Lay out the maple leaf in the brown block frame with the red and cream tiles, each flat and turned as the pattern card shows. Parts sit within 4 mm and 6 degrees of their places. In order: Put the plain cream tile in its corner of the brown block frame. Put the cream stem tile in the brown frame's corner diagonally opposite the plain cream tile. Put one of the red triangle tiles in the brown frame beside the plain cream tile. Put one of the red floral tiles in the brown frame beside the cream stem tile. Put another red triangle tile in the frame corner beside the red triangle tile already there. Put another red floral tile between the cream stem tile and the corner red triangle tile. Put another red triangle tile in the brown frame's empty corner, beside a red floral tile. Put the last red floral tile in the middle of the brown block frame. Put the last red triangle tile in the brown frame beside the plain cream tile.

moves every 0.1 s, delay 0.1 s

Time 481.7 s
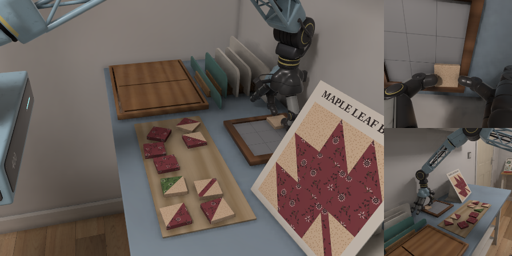C532 R567644488500600501471499596042t500467657i530624658m500532660r470625657e498506425

Rt500504500i500498501m500496499r500495504
Ri500496503r500493506
Ri500496503r500493506
Ri500499501r500493505
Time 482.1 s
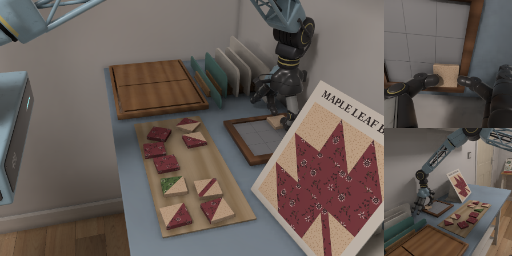C532 R567644488500600501471499596037t500470657i530615665m500530660r470619662e498506425

R500500499r500493505
hold
Ri500502498r500499501
R501501500500501500500i500502498r500502499
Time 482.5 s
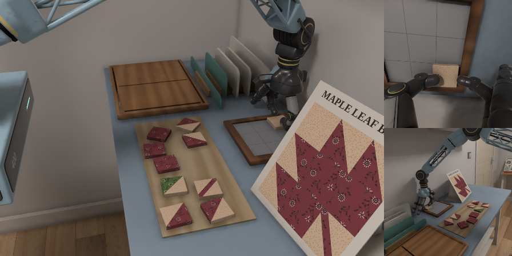C532 R567644488500600501471499596035t500471657i530617664m500529660r470612666e498506424

R501501501500502500500i500503497m500499500r500503498
R501501501500502500500i500505496r500504497
R500500501i500506495r500504497
R500500501500501500500i500506495r500504497
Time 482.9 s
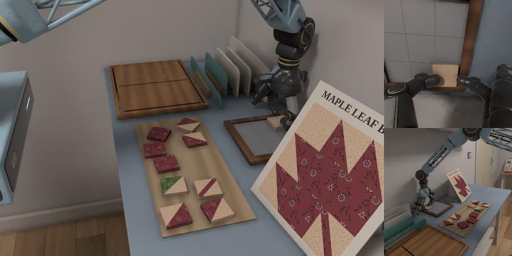C532 R567644488500600501473499596035t500471657i530617664m500529660r470617663e498506425

Rt500498501i500505496
Ri500505496r500502498
Rt500497501i500505496m500501500r500506495
Ri500505496
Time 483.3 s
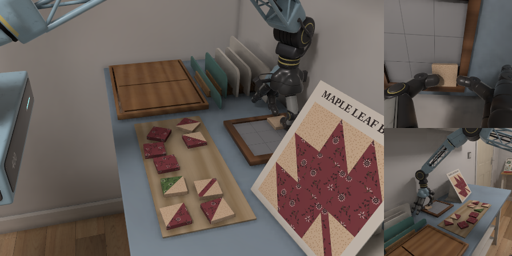C532 R567644488500600501474499597035t500470657i530621660m500528660r470621660e497507425

R500500500
R500497500t500498501m500501500
R499493499t500497501m500502500r500501499
R499491497501498500500t500494500m500505500
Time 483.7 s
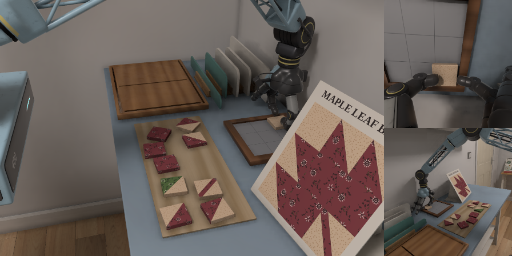C532 R567643488500600501474499597039t500468658i530625657m500530660r470625657e497506425

R499491495501497500500t500493504m500507504
R500495495
R500497498t500497503
hold
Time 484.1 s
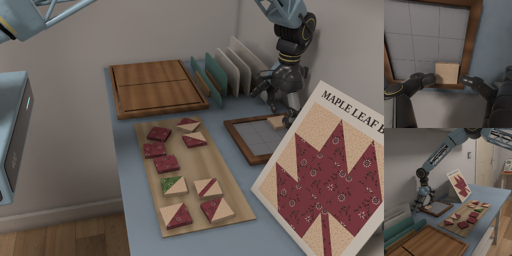C532 R567640487500600502471498596052t500461662i530625657m500536664r470625656e497503423

hold
hold
R501503499
R501505499
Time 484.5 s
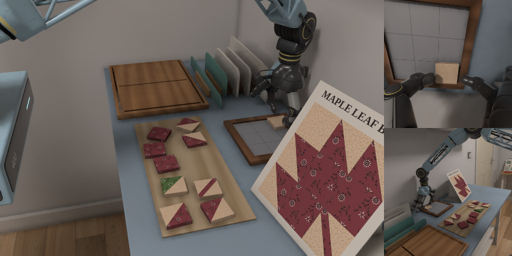C532 R567640487500600502471498596052t500461662i530625657m500537664r470625656e497504423

R501508499
R501508501
R500507501
R500504500
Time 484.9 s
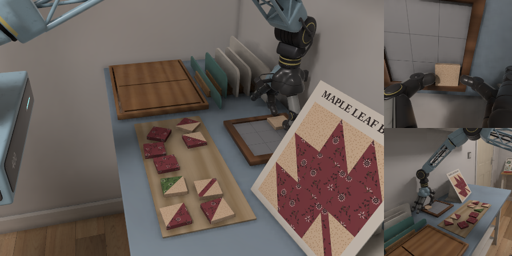C532 R567644487500600502471498596052t500461662i530625657m500537664r470625656e498506424

hold
hold
Rt500502497m500499498
Rt500506496m500496496
Rt500505496
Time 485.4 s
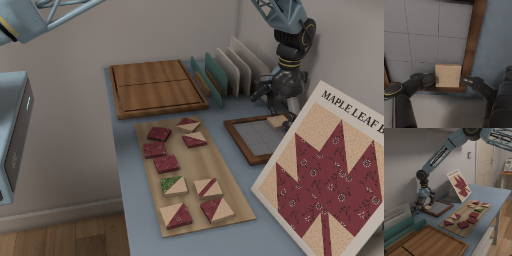C532 R567644487500600502471498596051t500462661i530625657m500536663r470625656e498506424

Rm500496498
Rt500497502i500499501m500499500r500499501
Rt500498503i500495504m500497500r500495504
R500499500t500500502i500494505m500497499r500493506
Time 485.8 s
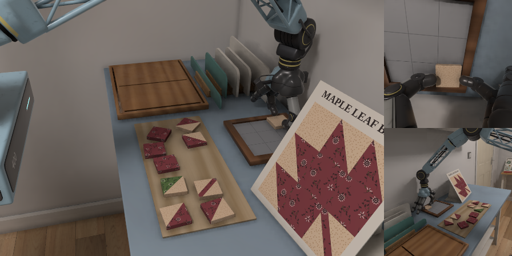C532 R567644487500600502471498596048t500463659i530624657m500534661r470625657e498506424

Rt500501500i500493506r500493506
R500500500t500502499i500492506m500498498r500492506
Rt500503497m500497499r500495504
Rm500497499r500496503
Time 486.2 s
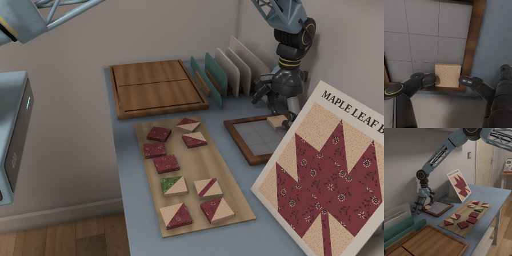C532 R567644487500600502471498596047t500463660i530615665m500533660r470615665e498506424

R499499501i500497502r500497502
R499499501501501500500r500498501
R500499502501502501500
R501499502501502501500r500499501
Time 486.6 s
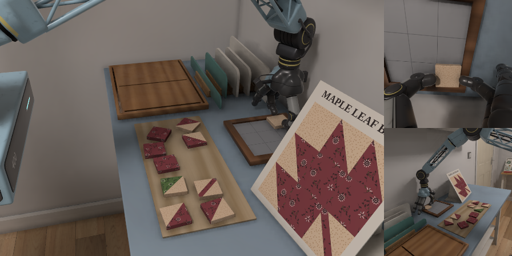C532 R567644487500600502472498596048t500463659i530611667m500534661r470612667e498506423

R501500503501502500500
R500500501501501500500
hold
Rr500500499
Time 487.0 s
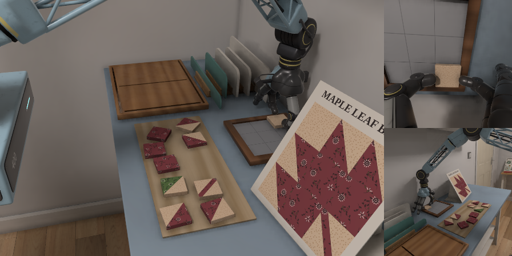C532 R567644488499600504474496597048t500463658i530611667m500533661r470611668e498506423

hold
Rr500500499
hold
R500501501
